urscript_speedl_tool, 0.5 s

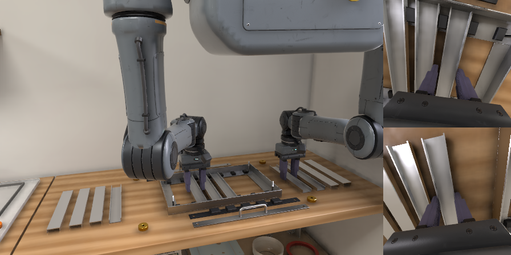R 345 443 946, 0 100 0, -97 0 -24, 33. L 0 436 861, 0 100 0, -97 0 -24, 40. Base. Camera 458, -1 26 97, 100 3 0

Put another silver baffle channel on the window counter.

speedl(in_tool([-0.001, 0.000, 0.002, 0.01, 0.00, 0.00]), a=5) # right
rq_move(125) # right
speedl(in_tool([-0.001, -0.001, 0.005, 0.00, 0.00, 0.00]), a=5) # left
rq_move(179) # left
set_base([0.000, 0.000, 0.000])
